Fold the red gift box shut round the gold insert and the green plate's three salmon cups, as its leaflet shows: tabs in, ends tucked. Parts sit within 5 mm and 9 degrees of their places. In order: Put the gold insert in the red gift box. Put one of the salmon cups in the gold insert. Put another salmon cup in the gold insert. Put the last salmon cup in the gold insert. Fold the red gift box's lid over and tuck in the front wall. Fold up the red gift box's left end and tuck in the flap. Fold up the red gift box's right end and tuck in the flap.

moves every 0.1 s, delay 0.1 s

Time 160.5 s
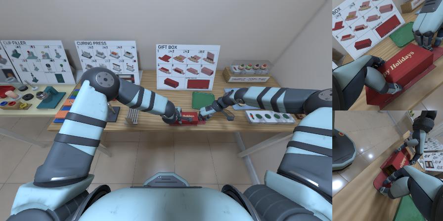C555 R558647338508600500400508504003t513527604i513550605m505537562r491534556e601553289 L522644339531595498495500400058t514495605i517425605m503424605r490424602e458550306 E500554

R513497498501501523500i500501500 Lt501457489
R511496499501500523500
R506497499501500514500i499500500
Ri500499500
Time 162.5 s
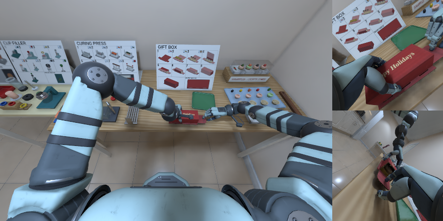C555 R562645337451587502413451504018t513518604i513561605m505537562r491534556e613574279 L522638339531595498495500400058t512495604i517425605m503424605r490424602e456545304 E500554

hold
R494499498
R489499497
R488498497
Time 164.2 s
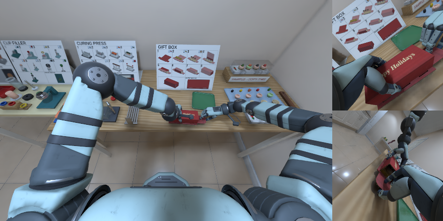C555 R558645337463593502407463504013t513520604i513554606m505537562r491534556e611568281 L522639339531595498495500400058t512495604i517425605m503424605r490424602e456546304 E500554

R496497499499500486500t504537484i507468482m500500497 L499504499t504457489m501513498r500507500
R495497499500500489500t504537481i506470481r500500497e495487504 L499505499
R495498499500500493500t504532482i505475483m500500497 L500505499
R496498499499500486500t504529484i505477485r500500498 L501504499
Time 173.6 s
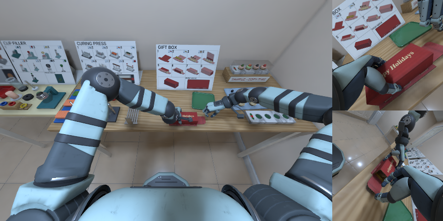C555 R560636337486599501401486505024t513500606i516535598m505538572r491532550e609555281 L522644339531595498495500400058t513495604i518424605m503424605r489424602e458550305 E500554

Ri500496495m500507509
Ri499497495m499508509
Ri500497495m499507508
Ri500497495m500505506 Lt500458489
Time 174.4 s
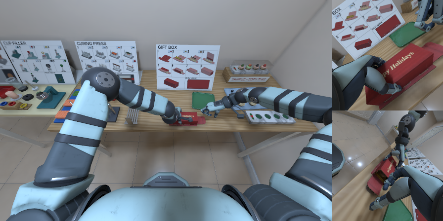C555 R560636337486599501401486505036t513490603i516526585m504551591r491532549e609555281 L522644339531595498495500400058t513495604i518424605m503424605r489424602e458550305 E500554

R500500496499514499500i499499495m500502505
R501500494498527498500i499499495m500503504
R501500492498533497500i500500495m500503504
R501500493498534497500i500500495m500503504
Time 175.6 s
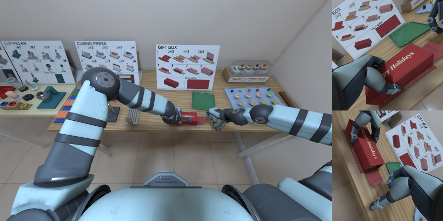C555 R562638331499600502476498597042t513490603i516526566m504562605r491532549e615553271 L522644339531595498495500400058t512495604i518425605m503424605r489424602e457550306 E500554

R498510497499523492500i501502496
R498513498500513491500i500502496
R498515498500505491500i500502496
R498514498500501491500i500503496
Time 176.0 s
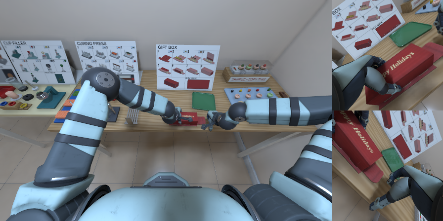C555 R563643330511599500504500600043t513490603i516529561m504562605r491532549e601548287 L522644339531595498495500400058t512495604i518425605m503424605r489424602e458550305 E500554

R498509499i501503497
R498503499500500498500i501503497
Ri500503497
Ri500503497
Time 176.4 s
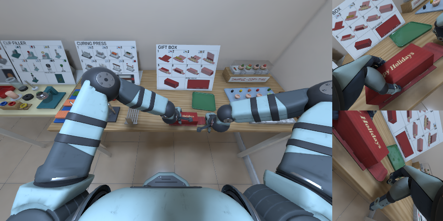C555 R562647330517598499505500600045t513490603i517533556m504562605r491532549e596549291 L522644339531595498495500400058t512495604i518425605m503424605r489424602e458550305 E500554

R498500499 Lt503457489r500507501
R494503500
R491506500
R490505499
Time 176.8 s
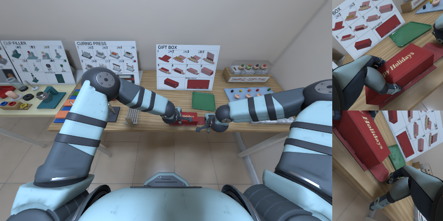C555 R561648330517598499505500600046t513490603i517535554m504562605r491532549e593549293 L522644339531595498495500400058t512495604i518425605m503424605r489424603e458550306 E500554

R491501499 Lr501506500
R493499499
R495498499m500501500
R495497500m501501500
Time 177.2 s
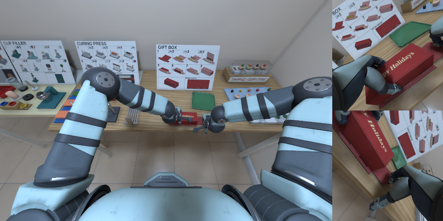C555 R559649330518598499505500600046t513490603i517535554m503562605r491532549e591549295 L522644339531595498495500400058t512495604i518425605m503424605r490424603e458550306 E500554

R494496500
R494496500m503501499
R493496499m503500499
R493497500m504500500
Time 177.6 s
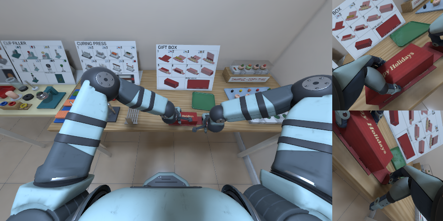C555 R558648330518598499505500600047t513490603i517535554m503563605r491532549e590549295 L521644339531595498495500400058t512495604i517425605m503424605r490424603e458550306 E500554

R493498500
Rm503499501
R495499499m501500502
Rm500500502
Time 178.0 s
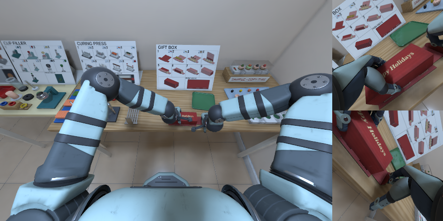C555 R556647331518598499505500600046t513490603i517535554m505562606r491532549e588548296 L521644339531595498495500400058t511495604i517425605m503424605r490424603e458550306 E500554

Rm498500501
R497500499m497500500
R495500499m497500498 Lt505457489r500506500
R493499499m499501497
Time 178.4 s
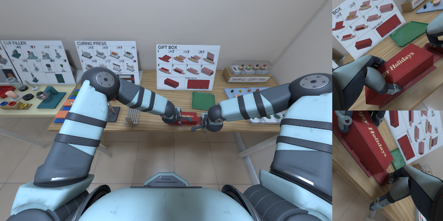C555 R556647330518598499505500600046t513490603i517535554m501562606r491532549e588548296 L522644339531595498495500400058t512495604i517425605m503424605r490424603e458550306 E500554

R492499499m501502497
R492500500m505501498
R492501500m505501500
R493502499m505500502
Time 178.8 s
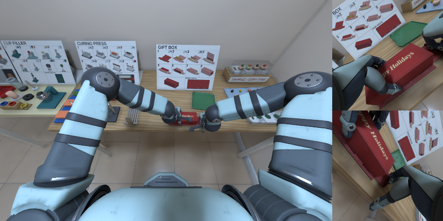C555 R554647331518598499505500600047t513490603i517535554m503563603r491532549e585548298 L521644339531595498495500400058t512495604i517425605m503424605r489424603e458550306 E500554

Rm505497503
R494501500m504495502
Rm503495502
Rm501497502
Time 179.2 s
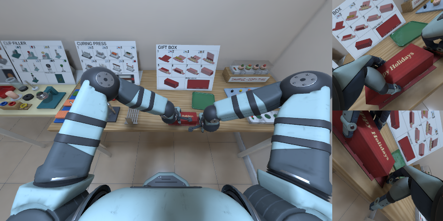C555 R553647331518598500505499600045t513490603i517535554m506560606r491532549e584548299 L521644339531595498495500400058t512495604i517425605m503424605r489424603e458550306 E500554

Rm498501502
R497501498m495505501
R498501498m495508499
R500501498m494508497
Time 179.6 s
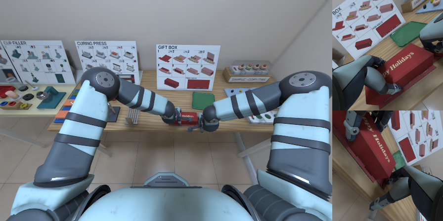C555 R552647331518598500505499600045t513490603i517535554m503559606r491532549e584548299 L522644339531595498495500400058t512495604i517425605m503424605r489424603e458550306 E500554

R503499498500500502500m497508497
R506497498500500505500m501508498
R509497499500500509500m505504501
R510499499500500512500m506497503e549513471
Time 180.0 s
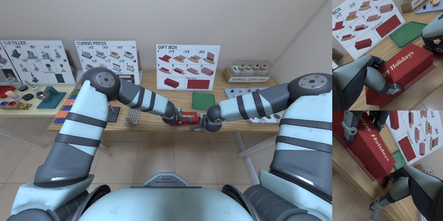C555 R555647330511599499505500600050t513490603i517535554m501569603r491532549e592549294 L522644339531595498495500400058t513495604i517424605m503424605r489424603e458550305 E500554

R510502499500500515500m505492503e550519466
R508503498501500516500m505492502e546521463
R505502499501500515500m502491502
R503501499501500512500m499491500
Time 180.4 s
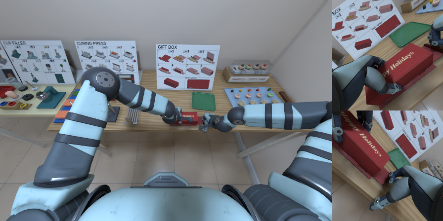C555 R557648330491600500505500600046t513490603i517535554m507562606r491532549e607554283 L522644339531595498495500400058t513495604i518424605m503424605r489424603e458550305 E500554

R501501499500499507500m496494499
Rm496498497
R499501498500500500500m495508498
Rm495508498
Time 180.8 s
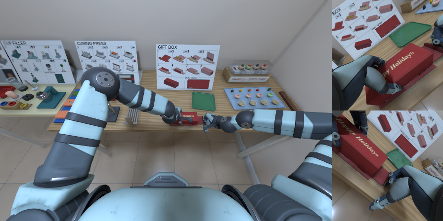C555 R557648331483598501504500600043t513490603i517535554m503555605r491532549e614559276 L522644339531595498495500400058t513495604i518424605m503424605r489424603e458550306 E500554

Rm497509499
Rm501507500
Rm503501501
R496499500m503497502
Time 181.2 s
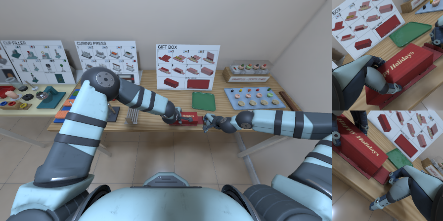C555 R557648330483599501505500600048t513490603i517535554m501566604r491532549e614559276 L522644339531595498495500400058t514495604i518424605m503424605r489424603e458550306 E500554

R493498501m504494502
R494496501m504492502
R495494500m503493502
R494492499m502495501
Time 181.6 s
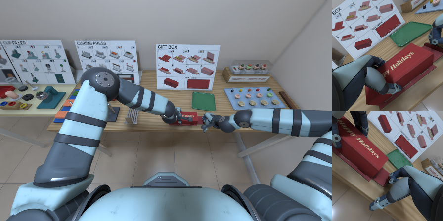C555 R556647331483599501505500600045t513490603i517535554m505560606r491532549e612558277 L522644339531595498495500400058t513495604i518425605m503424605r489424603e458550305 E500554

R493491498m500499499
R491490499m498505498
R490490499m496508498
R490491499m496508497
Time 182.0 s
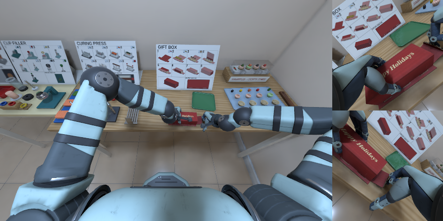C555 R554643331483599501505500600046t513490603i517535554m503561605r491532549e611555279 L521644339531595498495500400058t512495604i518425605m503424605r489424603e457550306 E500554

R492493500m497508497
R494495500m500506499
Rm504502502
Rm505494503
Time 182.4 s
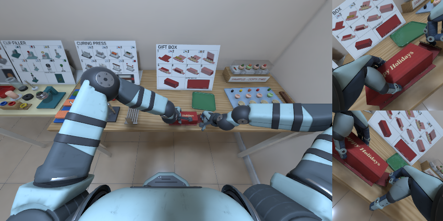C555 R552642331483599501505500600049t513490603i517535554m501567603r491532549e609553280 L521644339531595499495500400058t514495604i517424605m503424605r489424603e457550305 E500554

Rm505492503
Rm505492502
Rm504491502
Rm503492501
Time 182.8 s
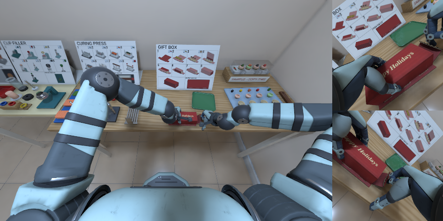C555 R553641332484599502506499600046t513490603i517535554m505561606r491532549e609553280 L521644339531595499495500400058t512495604i517425605m503424605r489424603e457550306 E500554

Rm501496500
Rm499501498
Rm497508498
R494499497m495508498
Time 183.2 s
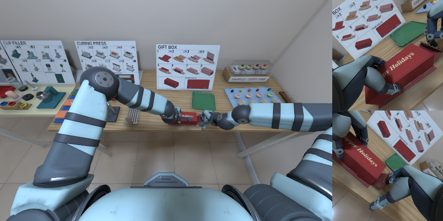C555 R552642331483599501505500600045t513490603i517535554m504559605r491532549e609553280 L521644339531595498495500400058t511495604i517425605m503424605r489424603e457550306 E500554

R495496499m495508497
R501496500m497508499
R508499499m501505501
R512505498m505499503
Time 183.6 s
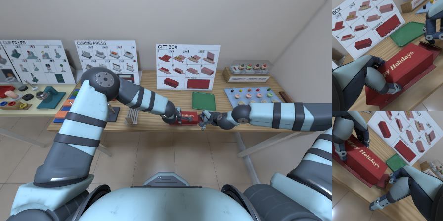C555 R553641331483599501505500600049t513490603i517535554m499568603r491532549e609552279 L522644339531595498495500400058t513495604i517424605m503424605r489424603e458550305 E500554

R512510498m506492503
R508514498m504491502
R504514499m500495500
R501509499m499499499
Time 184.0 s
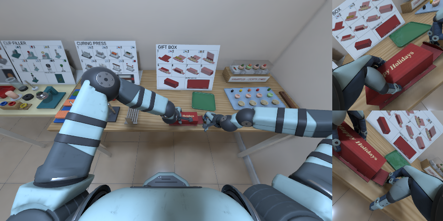C555 R557646331483599501505500600046t513490603i517535554m505561606r491532549e613557276 L522644339531595498495500400058t513495604i518424605m503424605r489424603e458550306 E500554

Rm499501499
hold
hold
R497500499
R494500499
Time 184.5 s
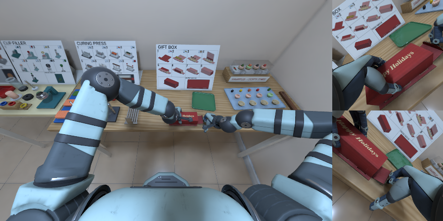C555 R557647331483599501505500600046t513490603i517535554m504562605r491532549e613558277 L522644339531595498495500400058t514495604i518424605m503424605r489424603e458550306 E500554

R493496499 Lt502457489
R494492499
R494491499m499500500
R494491499m499501500
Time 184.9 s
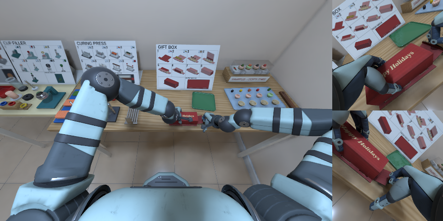C555 R555645331483599501505500600046t513490603i517535554m503562605r491532549e611556278 L522644339531595498495500400058t513495604i518424605m503424605r489424603e458550306 E500554

R493492499
R492493500m500501499e496498505
R492495500m501500499
R493498500m502500499
